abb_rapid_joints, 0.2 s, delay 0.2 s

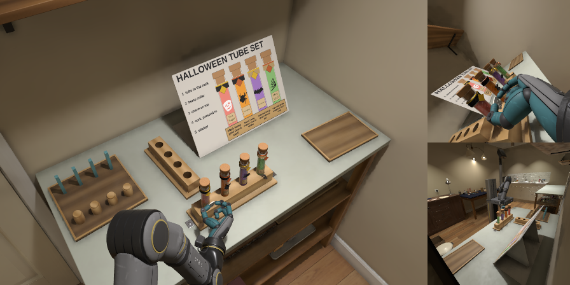R joints 31 52 -25 127 -2 -84 112, 378 -372 108, 99 -15 -1, -15 -99 -6, 7, tips 15 24 91, 15 51 92, 5 36 58. Torso joints 596. Base. Camera -72 -62 960, 55 -39 -74, -58 -82 0
MoveAbsJ [30.8,52.0,-25.1,126.7,-2.1,-83.9,112.2], vmax, fine, tool0;
g_MoveTo 7.2;
Set_thumb [15.1,24.0,90.5];
Set_index [15.2,51.4,92.0];
Set_middle [5.3,36.2,57.7];
Set_torso [596.1];
Set_base [0.0,0.0,0.0];

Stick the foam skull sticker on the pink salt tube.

MoveAbsJ [30.0,52.4,-25.8,124.9,-2.6,-81.6,110.4], vmax, fine, tool0;
g_MoveTo 4.2;
Set_thumb [14.8,24.9,89.7];
Set_index [15.7,48.0,90.4];
Set_middle [5.2,36.2,58.0];
Set_base [0.1,0.1,0.0];
